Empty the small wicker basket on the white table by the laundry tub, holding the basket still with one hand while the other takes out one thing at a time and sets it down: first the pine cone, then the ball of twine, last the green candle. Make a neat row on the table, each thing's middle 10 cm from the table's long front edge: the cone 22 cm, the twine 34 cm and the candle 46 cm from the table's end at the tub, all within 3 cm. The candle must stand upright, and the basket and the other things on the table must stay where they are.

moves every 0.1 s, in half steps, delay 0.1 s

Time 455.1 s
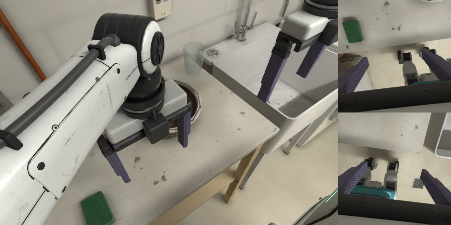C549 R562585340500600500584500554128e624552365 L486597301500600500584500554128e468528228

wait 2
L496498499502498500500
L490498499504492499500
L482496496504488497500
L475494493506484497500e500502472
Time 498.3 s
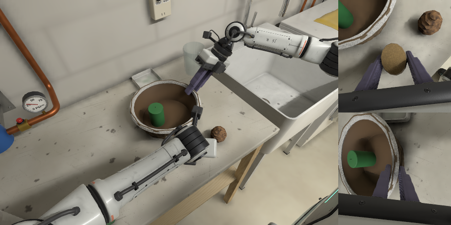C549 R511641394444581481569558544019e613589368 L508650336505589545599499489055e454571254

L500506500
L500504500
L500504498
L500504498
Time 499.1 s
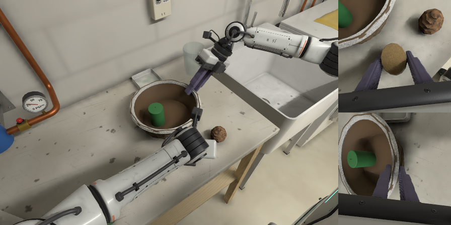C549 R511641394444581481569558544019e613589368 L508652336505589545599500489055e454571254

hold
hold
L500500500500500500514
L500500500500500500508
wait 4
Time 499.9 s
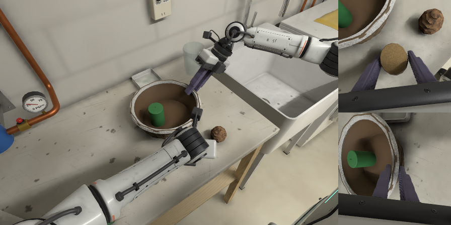C549 R511641394444581481569558544019e613589368 L508652336505589545599500489063e454571254

L500500498500500500509
hold
L500500500
hold
L500500500500500500508
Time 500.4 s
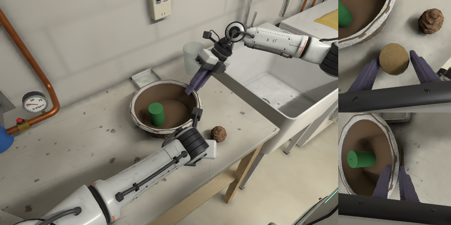C549 R511641394444581481569558544019e613589368 L508652336505589545599500489072e454571254

hold
L500500500500500500506
hold
hold
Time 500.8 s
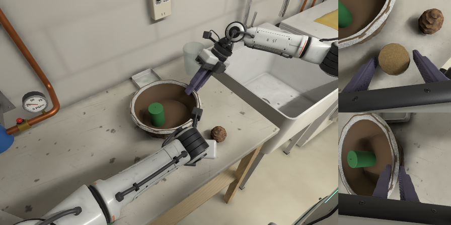C549 R511641394444581481569558544019e613589368 L508652336505589545599500489086e454571254

hold
L500492498
L501482496
L501468494
L501458494
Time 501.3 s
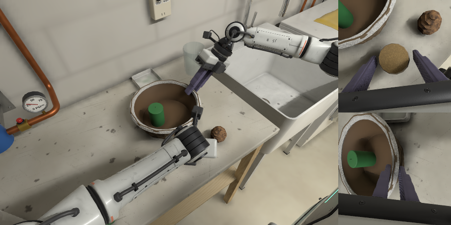C549 R511641394444581481569558544019e613589368 L508649336505589545599499489086e454570254

L499450496
L499448496
L498448498
L496450501
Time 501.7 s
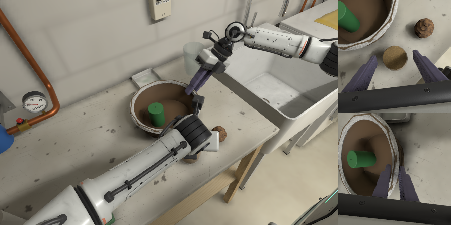C549 R511641394444581481569558544019e613589368 L508636334505589545599500489086e453565250

L489452511e505474495
L481452522e506474499
L476460529
L471474533
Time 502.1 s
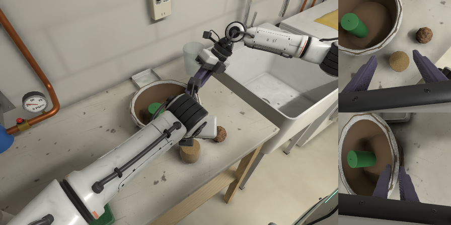C549 R511641394444581481569558544019e613589368 L505627338505589545599500489086e454560249

L467486536
L463494537502500500497
L461498537
L457498537
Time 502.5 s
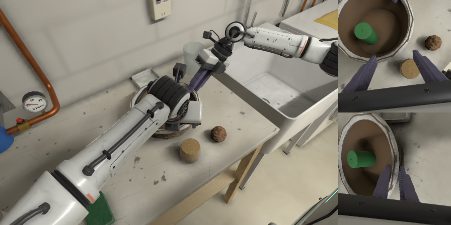C549 R511641394444581481569558544019e613589368 L498624346506589545599499489086e455561251

L457500537
L457500539500500502495e506500517
L461500537
L465504536
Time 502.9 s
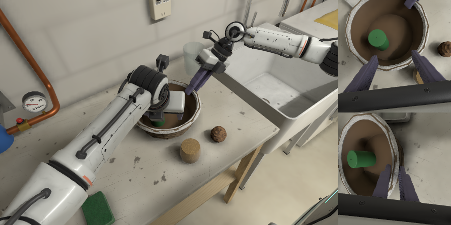C549 R511641394444581481569558544019e613589368 L487624355505589545599500488081e456562255

L467514536
L471522535
L474530531
L478532527502498500497
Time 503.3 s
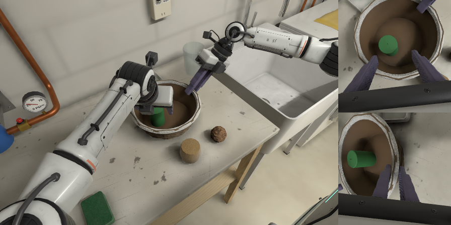C549 R511641394444581481569558544019e613589368 L481629363505589545599500488081e457566260

L485526520
L490514513
L495506505
hold
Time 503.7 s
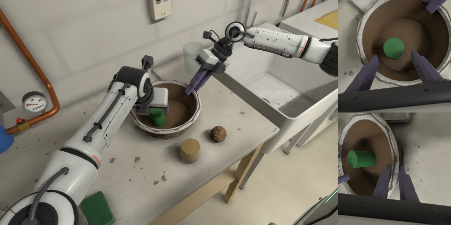C549 R511641394444581481569558544019e613589368 L478633366505589545599500489078e458568262

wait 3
L500502500
L500504502
L501508504
L501510506
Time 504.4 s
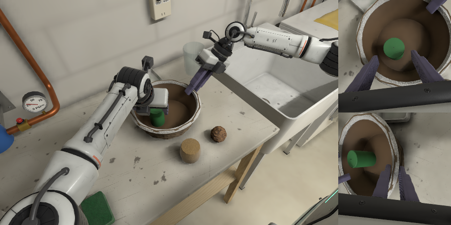C549 R511641394444581481569558544019e613589368 L478633366505589545599500489078e458569263

L499510506
L499510504
L501510504
L501510504e503496504
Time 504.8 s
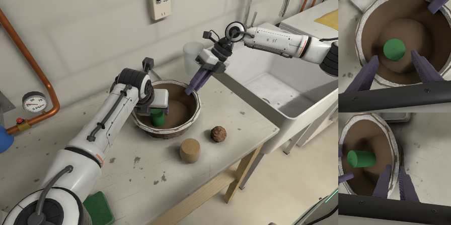C549 R511641394444581481569558544019e613589368 L478635367505589545599500489078e458570264

L501510504
L501508506
L499510504
L499510504
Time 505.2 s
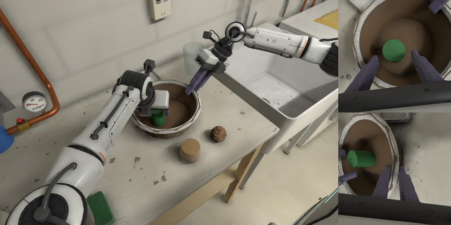C549 R511641394444581481569558544019e613589368 L479638369505589545599500489078e459570265

L501510504
L501510506
L501510506
L501510504
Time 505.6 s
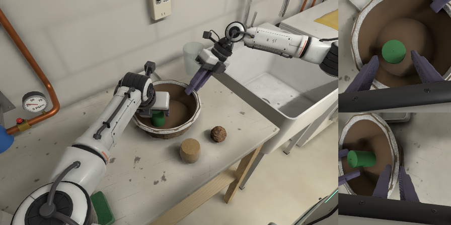C549 R511641394444581481569558544019e613589368 L479640370505589545599500489078e459571266

L501510504
L501510506
L499510506
L499508504
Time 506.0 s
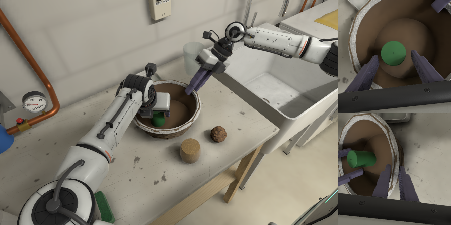C549 R511641394444581481569558544019e613589368 L479642371505589545599500489078e460572267

L501508504
L501510504
L501512506
L501510506
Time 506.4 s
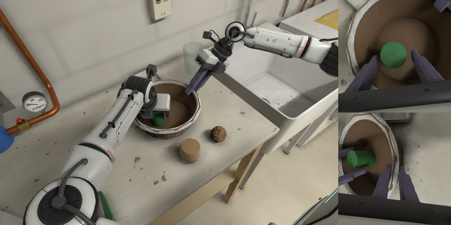C549 R511641394444581481569558544019e613589368 L479644372505589545599500489078e460574268

L501510504
L499510504
L499510506
L499508506
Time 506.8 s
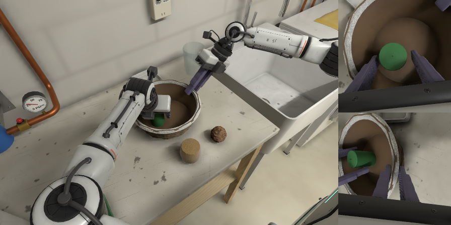C549 R511641394444581481569558544019e613589368 L479647373505589545599500489078e461575270

L501510504
L501510504
L499508504
L500504502
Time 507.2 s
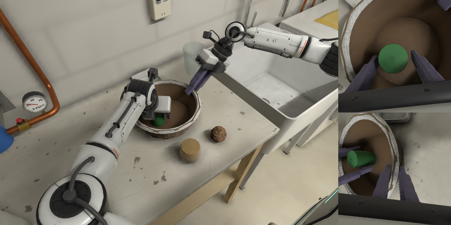C549 R511641394444581481569558544019e613589368 L479649374505589545599500489078e462576271

L500502502
hold
L500500500
L500500498500500500495
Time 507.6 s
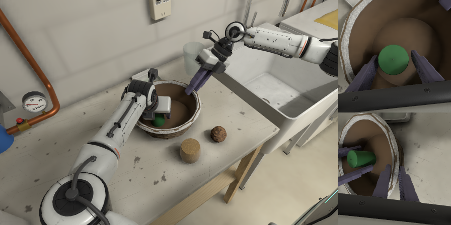C549 R511641394444581481569558544019e613589368 L479650375505589545599500489078e462577271

hold
hold
L500498500500500500495
hold
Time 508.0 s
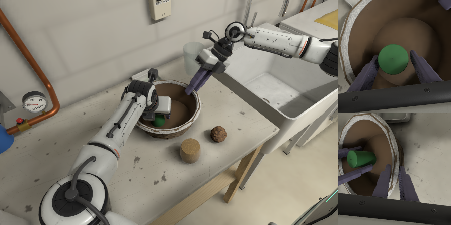C549 R511641394444581481569558544019e613589368 L479650374505589545599500489068e462577271

L500500500500500500495
hold
L500500500500500500495
hold
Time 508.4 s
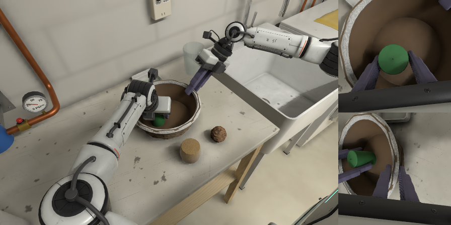C549 R511641394444581481569558544019e613589368 L479650374505589545599500489058e462577271

L500500500500500500495
hold
L500500500500500500495
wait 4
L500494500
L500484500
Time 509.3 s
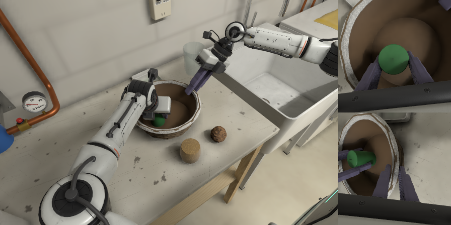C549 R511641394444581481569558544019e613589368 L479649374505589545599500489055e462577271

L500468502
L500458500
L500452498e500472498
L500448500e502472500
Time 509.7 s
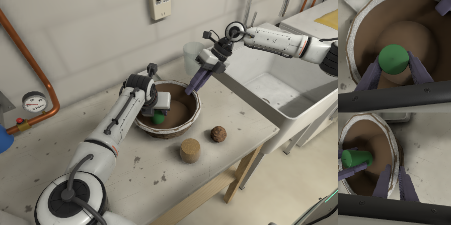C549 R511641394444581481569558544019e613589368 L479643374505589545599500489055e462572270

L500450500e502474498
L500452498
L501452492
L502452486
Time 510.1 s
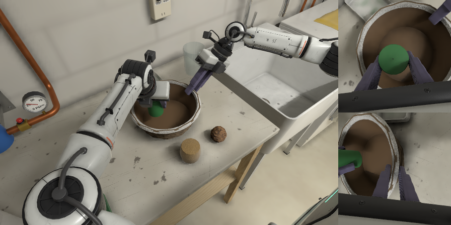C549 R511641394444581481569558544019e613589368 L479633374505589545599500489055e462568270

L503456474
L503464464
L503476460
L504486458
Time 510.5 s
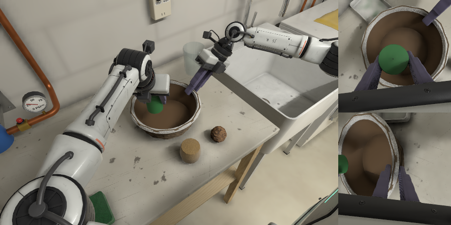C549 R511641394444581481569558544019e613589368 L480623369505589546599500489055e460564265

L504490454
L503492450e483490457
L503494446e484490454
L505496446e486494456
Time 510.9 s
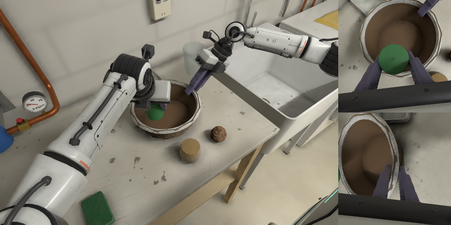C549 R511641394444581481569558544019e613589368 L480621357505589546599500489055e455562253

L505498448
L503498448
L503500446
L505504446
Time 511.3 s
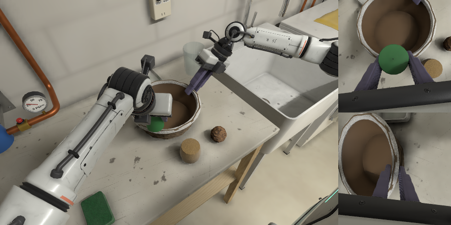C549 R511641394444581481569558544019e613589368 L481621347505589546599500489055e453562245

L505506446
L503508446
L503510448
L504512452
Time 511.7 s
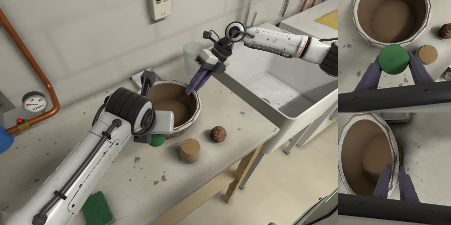C549 R511641394444581481569558544019e613589368 L482622335505589546599500489055e450564234

L504516458
L502522466
L502530470e500506472
L501540474
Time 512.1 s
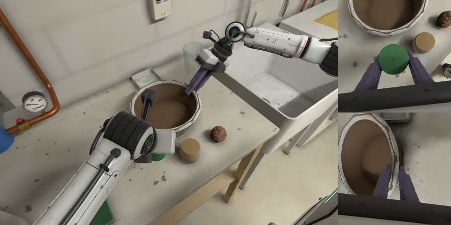C549 R511641394444581481569558544019e613589368 L483626326505589546599500489055e450567226

L501546480
L502552484
L501552490
L500548498
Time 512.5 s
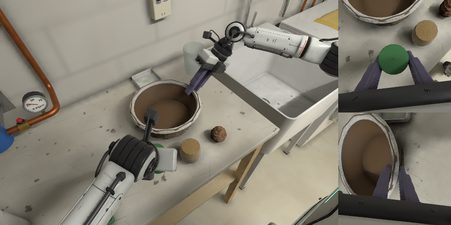C549 R511641394444581481569558544019e613589368 L483638321505589545599500489055e449571222

L502544500
L502540500
L500528500
L500518498
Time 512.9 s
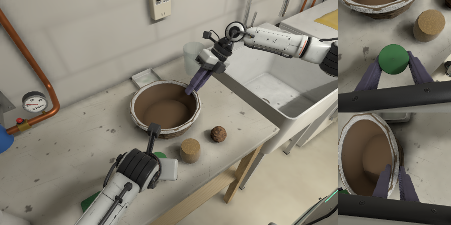C549 R511641394444581481569558544019e613589368 L483646321505589545599500489055e449574223

hold
hold
hold
L500500500
L500504500
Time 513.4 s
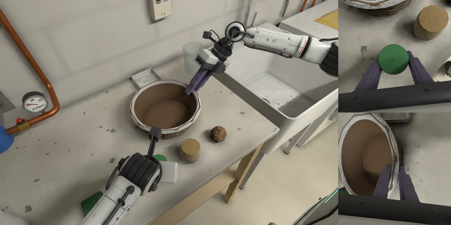C549 R511641394444581481569558544019e613589368 L483649320505589545599500489055e449575223

L500506500
L500504500
L500504500
L500504500
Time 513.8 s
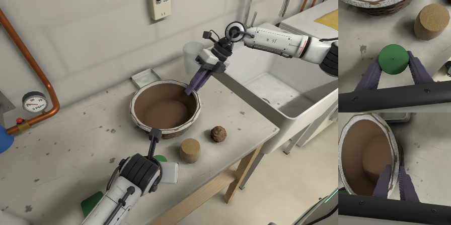C549 R511641394444581481569558544019e613589368 L483650320505589545599500489055e449576223

L500502500
L500502500
L500502500
L500498500
hold
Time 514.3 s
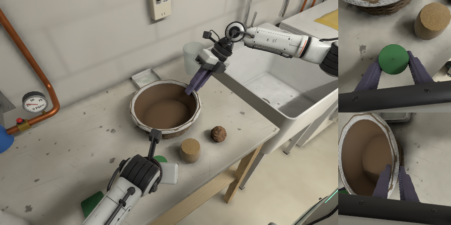C549 R511641394444581481569558544019e613589368 L483651320505589545599500489055e449576223

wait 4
L500500500
L500502500
hold
hold
L500502500500500500515
L500502500500500500505
hold
hold
hold
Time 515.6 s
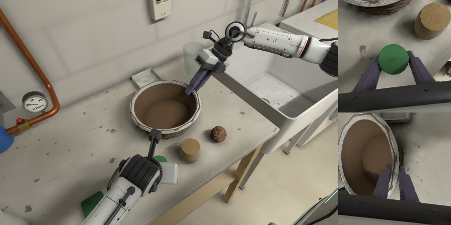C549 R511641394444581481569558544019e613589368 L483651321505589545599500489060e449576223

hold
L500500500500500500507
hold
hold
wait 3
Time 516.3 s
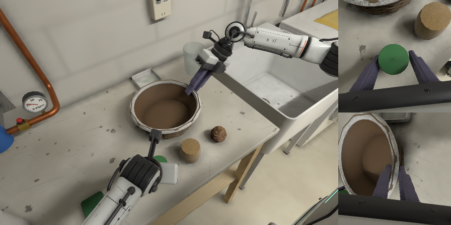C549 R511641394444581481569558544019e613589368 L483651321505589545599500489067e449576223

L500500500500500500511
hold
hold
hold
L500500500500500500511
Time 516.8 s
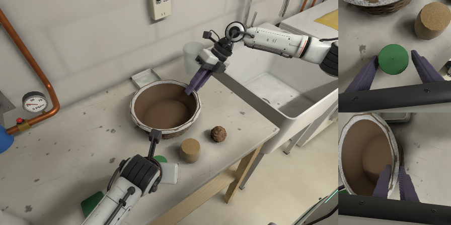C549 R511641394444581481569558544019e613589368 L483651321505589545599500489078e449576223

hold
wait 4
R500500500500500500515 L500496500
R500500500500500500523 L500490498
L500482498
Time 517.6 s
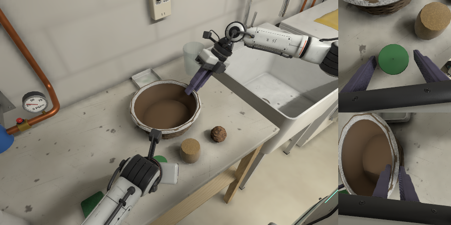C549 R511641394444581481569558544019e613589368 L483651321505589545599500489089e449576223

R500500500500500500531 L501476496
L501474496
L501472496
L499468496
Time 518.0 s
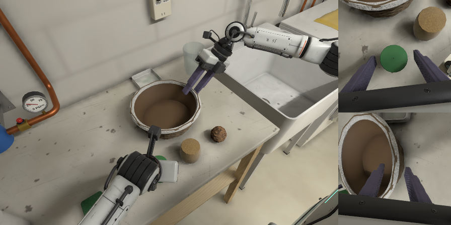C549 R511641394444581481569558544050e613589368 L483646320505589545599500489089e449574222

L499468494
R504494503 L499470494
R509486505 L499470494
R517474508 L499470494
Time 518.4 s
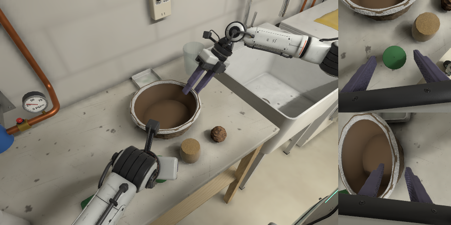C549 R511640394444581481569558544050e613589368 L483639319505589545599500489089e449573220

R525464509 L499468494500500500503
R529458510 L499470494
R529454508500500500505 L497472492500500500504
R531454506 L495470491
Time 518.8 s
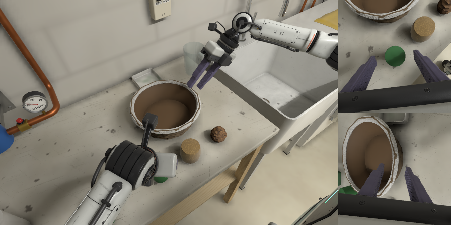C549 R517632396444581481569558544050e619585370 L483631317505589545599500489093e450571217

R532456502500500500511 L495470491
R534458498 L495472491
R537458497500500500509 L493472489500500500503
R540458491 L494472487
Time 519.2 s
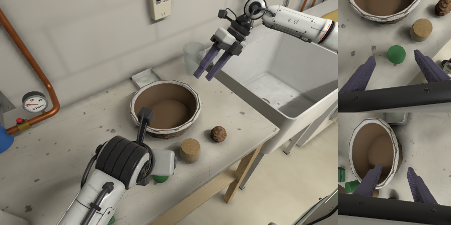C549 R524623397444581481569558544061e624582370 L482626315505589545599500489093e450570215

R540456487498498500506 L491470489e505488491
R541458483 L491472489
R539460481500500500505 L492472487500500500503
R539462479 L492474487
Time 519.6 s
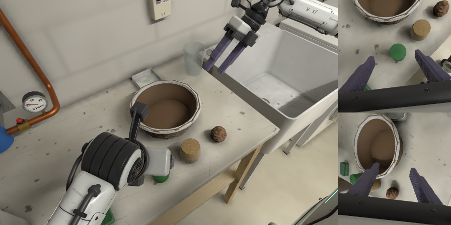C549 R532614394444581481568558544073e633579370 L480619312505589545599500489096e451569212

R535468478 L491478489
R524478485 L495484493
R515488492 L494490497
R507494495
